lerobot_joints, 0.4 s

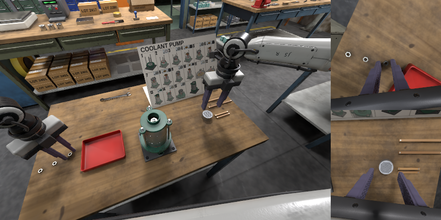R joints 97 48 -105 94 -85 81 -140, 495 -261 94, 0 0 -100, 9 -100 0, 64. L joints 98 73 -118 115 -97 71 -84, 378 353 22, 0 0 -100, 80 -60 0, 26. Torso joints 352. Base. Head -7 50. Camera 146 -9 516, 63 -8 -77, -12 -99 0
{"right_j1.pos": 97.4, "right_j2.pos": 47.6, "right_j3.pos": -104.6, "right_j4.pos": 93.7, "right_j5.pos": -85.4, "right_j6.pos": 80.5, "right_j7.pos": -139.9, "right_grip.pos": 50, "left_j1.pos": 98.1, "left_j2.pos": 72.6, "left_j3.pos": -117.9, "left_j4.pos": 115.2, "left_j5.pos": -96.5, "left_j6.pos": 70.9, "left_j7.pos": -83.8, "left_grip.pos": 20, "t1.pos": 351.6, "forward.pos": 0.0, "left.pos": 0.0, "turn_left.pos": 0.0, "pan.pos": -7.0, "tilt.pos": 50.4}

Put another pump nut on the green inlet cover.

{"right_j1.pos": 97.4, "right_j2.pos": 47.6, "right_j3.pos": -104.6, "right_j4.pos": 93.7, "right_j5.pos": -85.4, "right_j6.pos": 80.5, "right_j7.pos": -139.9, "right_grip.pos": 50, "left_j1.pos": 97.0, "left_j2.pos": 72.2, "left_j3.pos": -118.2, "left_j4.pos": 114.7, "left_j5.pos": -97.3, "left_j6.pos": 69.7, "left_j7.pos": -83.6, "left_grip.pos": 17, "t1.pos": 351.7, "forward.pos": 0.0, "left.pos": 0.0, "turn_left.pos": 0.0, "pan.pos": -7.0, "tilt.pos": 50.4}
